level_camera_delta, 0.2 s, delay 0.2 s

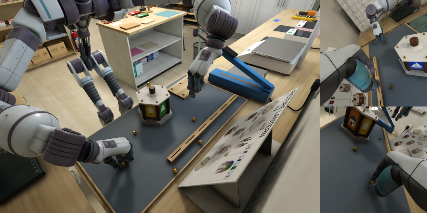R -178 580 349, 3 100 1, 87 -3 50, 1, tips 22 42 153, 25 72 155, 9 54 80. L 120 422 569, -2 100 -3, 57 3 82, 16, tips 22 -32 154, 23 -83 155, 8 -54 93. Base. Camera 610, -4 66 75, 100 7 0

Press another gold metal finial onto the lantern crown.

R501460504500500500499t501511497i502489496m500501498 L500500500500500500499t500500500i500500500m500501500 B500500500
